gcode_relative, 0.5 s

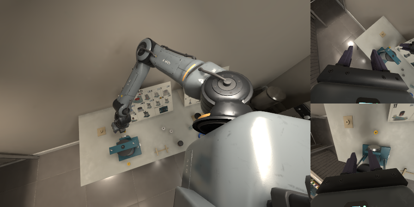R 462 -200 237, 34 15 -93, -70 -62 -36, 36. L 470 197 508, 55 -21 -81, -36 -93 0, 55. Camera 174 -60 1049, 10 -43 -90, -97 -22 0

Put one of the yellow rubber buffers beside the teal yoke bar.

T1 G91 G1 X11.5 Y-16.8 Z-39.1 A-6.3 B-6.3 C18.4 S35.7
